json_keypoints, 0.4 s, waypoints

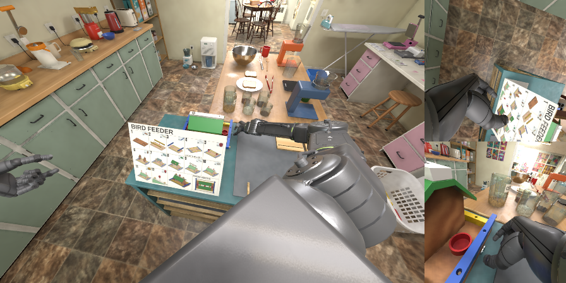R 514 -496 35, 34 33 -88, 69 -72 0, 20, tips 13 17 104, 13 61 105, 5 37 62, -8 33 56, -18 33 50. L 504 201 355, 22 -89 -40, 2 -41 91, 25, tips 13 -13 105, 13 -66 106, 6 -37 62, -8 -34 56, -18 -33 50. Base. Head -35 52. Camera 115 -44 685, 50 -35 -79, -57 -82 0
{"right": {"points": [473.6, -534.9, 141.4, 500.1, -481.4, 35.4, 527.5, -510.2, 35.2], "thumb": [12.7, 16.5, 104.4], "index": [12.7, 61.2, 105.1], "middle": [5.4, 36.6, 61.9], "ring": [-8.3, 33.4, 55.7], "little": [-17.8, 32.6, 50.1]}, "left": {"points": [477.9, 307.9, 403.5, 504.7, 191.9, 376.2, 504.0, 210.4, 334.8], "thumb": [12.9, -13.1, 104.5], "index": [12.9, -65.5, 105.7], "middle": [5.5, -36.6, 62.4], "ring": [-8.4, -33.9, 55.6], "little": [-17.7, -33.2, 49.8]}, "base": [0.0, 0.0, 0.000], "head": [-0.611, 0.906]}

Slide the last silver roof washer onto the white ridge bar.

{"right": {"points": [478.2, -530.8, 130.7, 504.4, -477.1, 24.6, 532.6, -506.8, 24.5], "thumb": [12.8, 15.7, 104.5], "index": [12.5, 61.9, 105.2], "middle": [5.3, 36.9, 62.4], "ring": [-8.3, 33.5, 56.0], "little": [-17.7, 32.5, 50.5]}, "left": {"points": [477.9, 308.0, 403.4, 504.8, 192.0, 376.2, 504.1, 210.5, 334.7], "thumb": [13.0, -13.0, 104.5], "index": [12.9, -65.6, 105.7], "middle": [5.5, -36.5, 62.5], "ring": [-8.4, -33.8, 55.0], "little": [-17.5, -33.2, 49.9]}, "base": [-0.1, -0.1, 0.000], "head": [-0.608, 0.907]}
